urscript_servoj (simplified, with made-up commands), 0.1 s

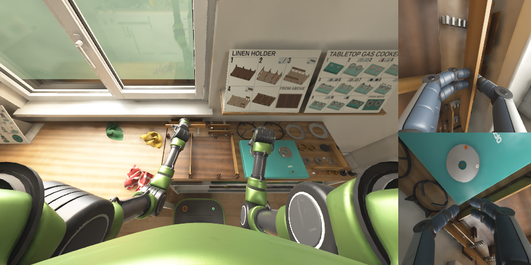R joints 14 -5 117 -11 -66 -161, 502 -339 952, 14 0 -99, -85 52 -12, 19, tips 0 -19 145, 12 18 146, -12 18 147. L joints -17 6 86 -34 -29 -143, 652 96 892, 48 0 -88, 88 0 48, 0, tips 0 16 147, 12 2 137, -12 2 137. Torso joints 708. Base. Head 0 58. Camera 102 -1 1699, 53 0 -85, 0 -100 0
right: servoj([0.2380, -0.0792, 2.0342, -0.1900, -1.1552, -2.8074])
right: rq_move(216)
right: set_thumb([0.000, -0.019, 0.145])
right: set_index([0.012, 0.018, 0.146])
right: set_middle([-0.012, 0.018, 0.147])
left: servoj([-0.2985, 0.1038, 1.5016, -0.5964, -0.4976, -2.4928])
left: rq_move(255)
left: set_thumb([0.000, 0.016, 0.147])
left: set_index([0.012, 0.002, 0.137])
left: set_middle([-0.012, 0.002, 0.137])
set_torso([0.708])
set_base([0.000, 0.000, 0.0000])
set_head([-0.0013, 1.0129])

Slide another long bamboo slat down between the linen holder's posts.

right: set_middle([-0.012, 0.018, 0.146])
left: servoj([-0.3048, 0.0955, 1.5171, -0.6257, -0.5296, -2.4578])
left: set_thumb([0.000, -0.010, 0.134])
left: set_index([0.012, 0.017, 0.126])
left: set_middle([-0.012, 0.017, 0.126])
set_base([0.000, 0.000, 0.0001])
